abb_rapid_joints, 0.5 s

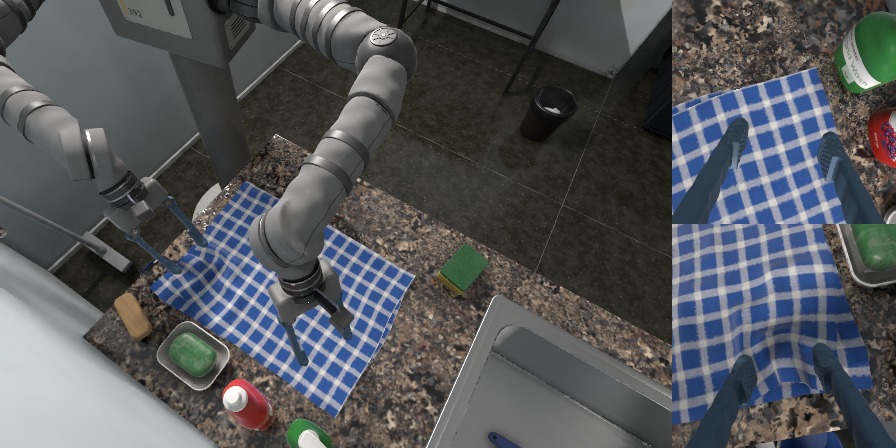R joints 89 -9 -97 67 -104 61 -16, 536 290 51, 12 51 -85, 97 -24 0, 56. L joints 112 65 -120 78 -126 85 42, 606 613 90, 26 32 -91, 78 -63 0, 70. Camera 744 660 774, -46 -14 -87, -36 93 4
T_ROB_R: MoveAbsJ [89.3,-9.2,-96.5,67.1,-104.4,60.7,-16.1], vmax, fine, tool0;
T_ROB_R: g_MoveTo 56.3;
T_ROB_L: MoveAbsJ [111.8,65.2,-120.0,78.4,-125.7,84.5,42.0], vmax, fine, tool0;
T_ROB_L: g_MoveTo 69.8;

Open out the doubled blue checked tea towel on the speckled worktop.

T_ROB_R: MoveAbsJ [86.7,-10.7,-97.6,64.2,-105.0,58.6,-17.0], vmax, fine, tool0;
T_ROB_R: g_MoveTo 18.3;
